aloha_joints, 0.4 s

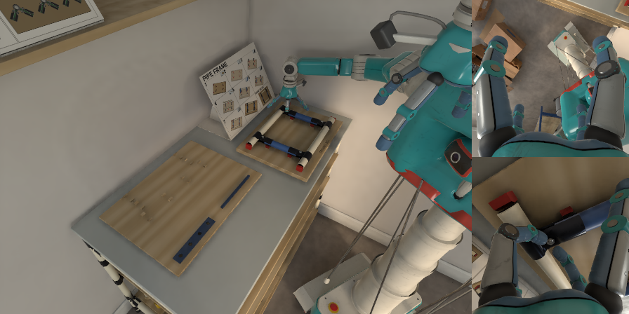R joints -39 55 39 75 69 -85 -97, 46 -746 853, -3 6 -100, 64 77 2, 15, tips 0 -15 112, 92 0 113, 0 14 111, -91 0 113. L joints 132 19 -76 41 -57 115 -31, 417 -18 1390, 0 0 -100, 0 -100 0, 126, tips 0 73 123, 73 0 123, 0 -73 123, -73 0 123. Torso joints 524. Base. Camera 770 129 1616, -33 -64 -70, -89 45 0
[2.303, 0.324, -1.326, 0.724, -0.990, 2.001, -0.534, 1.00, 0.000, 0.073, 0.123, 0.073, 0.000, 0.123, 0.000, -0.073, 0.123, -0.073, 0.000, 0.123, -0.683, 0.957, 0.682, 1.304, 1.197, -1.490, -1.687, 0.12, 0.000, -0.015, 0.112, 0.092, 0.000, 0.113, 0.000, 0.014, 0.111, -0.091, 0.000, 0.113, 0.524, 0.000, 0.000, 0.000]

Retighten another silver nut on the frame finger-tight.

[2.303, 0.324, -1.326, 0.724, -0.990, 2.001, -0.534, 1.00, 0.000, 0.073, 0.123, 0.073, 0.000, 0.123, 0.000, -0.073, 0.123, -0.073, 0.000, 0.123, -0.708, 0.989, 0.635, 1.293, 1.249, -1.443, -2.200, 0.12, 0.000, -0.015, 0.112, 0.096, 0.000, 0.109, 0.000, 0.014, 0.111, -0.095, 0.000, 0.109, 0.524, 0.000, 0.000, 0.000]
